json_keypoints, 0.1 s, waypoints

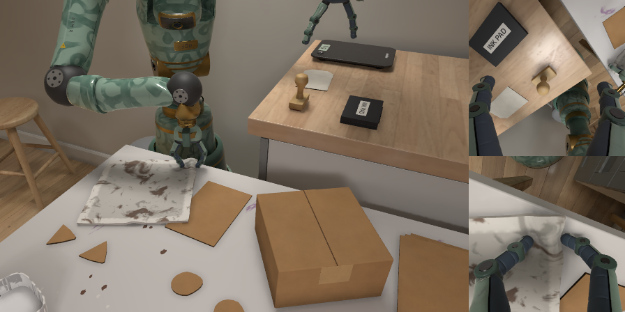R 319 -68 12, 0 0 -100, 34 94 0, 23, tips 0 -17 96, 0 17 97. L 409 181 284, 0 0 -100, 0 -100 0, 83, tips 0 50 96, 0 -49 97. Camera 972 -226 477, -77 31 -56, 37 93 1
{"right": {"points": [318.9, -68.2, 131.6, 311.6, -88.5, 11.6, 326.1, -48.1, 11.5], "thumb": [0.0, -16.9, 96.2], "index": [0.0, 16.9, 96.9]}, "left": {"points": [408.8, 180.9, 403.9, 408.5, 129.3, 283.9, 408.5, 232.5, 283.9], "thumb": [0.0, 49.6, 96.4], "index": [0.0, -49.3, 96.7]}}

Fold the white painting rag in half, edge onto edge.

{"right": {"points": [317.5, -70.6, 130.4, 312.5, -85.0, 10.4, 322.7, -55.7, 10.4], "thumb": [0.0, -10.5, 96.2], "index": [0.0, 9.6, 97.0]}, "left": {"points": [409.0, 180.2, 403.5, 408.8, 128.7, 283.5, 408.8, 231.9, 283.5]}}
